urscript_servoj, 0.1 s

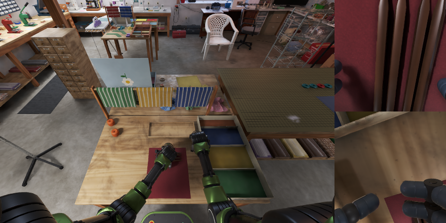R joints -7 4 91 -15 -58 -156, 556 -189 76, 0 1 -100, -97 23 0, 22, tips 0 -20 130, 12 19 131, -12 19 131. L joints -34 5 81 -26 -54 -137, 494 -8 26, 0 0 -100, 100 0 0, 109, tips 0 64 145, 12 -62 147, -12 -63 146. Torso joints 736. Base. Head 0 48. Camera 112 -1 941, 67 0 -74, 0 -100 0
servoj([-0.1156, 0.0684, 1.5925, -0.2567, -1.0053, -2.7295]) # right
rq_move(211) # right
set_thumb([0.000, -0.020, 0.130]) # right
set_index([0.012, 0.019, 0.131]) # right
set_middle([-0.012, 0.019, 0.131]) # right
servoj([-0.5901, 0.0899, 1.4214, -0.4555, -0.9510, -2.3920]) # left
rq_move(34) # left
set_thumb([0.000, 0.064, 0.145]) # left
set_index([0.012, -0.062, 0.147]) # left
set_middle([-0.012, -0.063, 0.146]) # left
set_torso([0.736])
set_base([0.000, 0.000, 0.0000])
set_head([-0.0014, 0.8366])

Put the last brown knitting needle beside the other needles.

set_index([0.012, 0.018, 0.131]) # right
set_middle([-0.012, 0.020, 0.131]) # right
servoj([-0.5906, 0.0927, 1.4003, -0.4622, -0.9337, -2.3806]) # left
rq_move(33) # left
set_index([0.012, -0.063, 0.147]) # left
set_middle([-0.012, -0.063, 0.147]) # left
set_base([0.000, 0.000, 0.0001])
set_head([-0.0044, 0.8369])
